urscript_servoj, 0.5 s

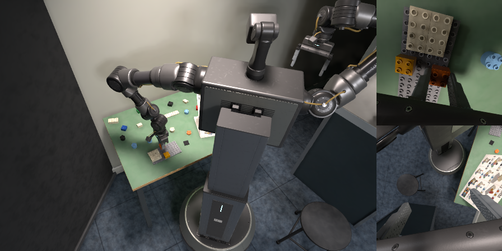R joints 144 42 -88 136 -72 66 -143, 266 -216 1377, -21 6 -98, 30 95 0, 110. L joints 26 73 -113 118 -6 -43 56, 109 427 782, 0 0 -100, 70 71 0, 30. Torso joints 880. Base. Camera -725 38 2022, 63 17 -76, 27 -96 1
servoj([2.5115, 0.7293, -1.5377, 2.3796, -1.2547, 1.1498, -2.5015]) # right
rq_move(0) # right
servoj([0.4608, 1.2804, -1.9740, 2.0574, -0.0986, -0.7439, 0.9760]) # left
rq_move(184) # left
set_torso([0.880])
set_base([0.000, 0.000, 0.0000])

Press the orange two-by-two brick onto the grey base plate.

servoj([0.4505, 1.2680, -1.9744, 2.0382, -0.0851, -0.7369, 0.9714]) # left
rq_move(254) # left
set_base([0.000, 0.000, -0.0002])
